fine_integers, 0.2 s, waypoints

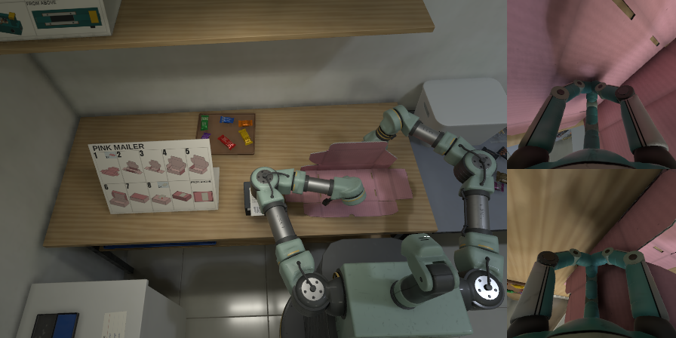R 577 -62 50, -9 30 -95, -100 0 9, 0, tips 0 -6 132, 6 3 132, -4 3 133. L 471 14 16, 48 -15 -86, 50 86 13, 0, tips 0 5 145, 3 -3 144, -6 -3 147. Base. Camera -113 335 1192, 50 2 -86, -2 -100 -4
57663,-6243,4980,-20767,21171,4162,0,0,-628,13223,618,252,13225,-426,262,13270,47060,1432,1591,7267,25080,-120,0,0,538,14534,344,-292,14434,-586,-253,14671,0,0,0

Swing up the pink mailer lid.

53904,-4591,3901,-21710,22030,2776,2031,0,1191,11652,-1774,-1025,10687,1968,-1164,10590,46899,1561,-98,7299,25325,-131,4537,0,-2416,12375,-2883,1702,11212,3097,1751,10926,-3,10,-1
